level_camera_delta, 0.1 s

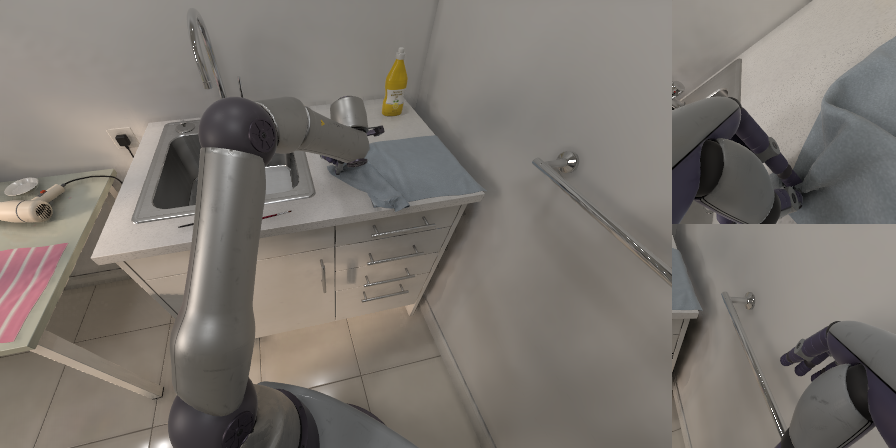R 409 217 192, 0 100 0, 62 0 78, 106, tips 16 -12 136, 28 115 137, 6 116 138, -18 116 134. L 1 515 679, 1 100 1, 36 1 -93, 0, tips 16 -39 136, 22 -52 137, 6 -37 95, -11 -29 81. Head 27 49. Camera 1442, 0 75 66, 100 0 0

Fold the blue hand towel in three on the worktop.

R500500500 L500494501500500500500t505463482i497535477m500502496r500501495 E499500
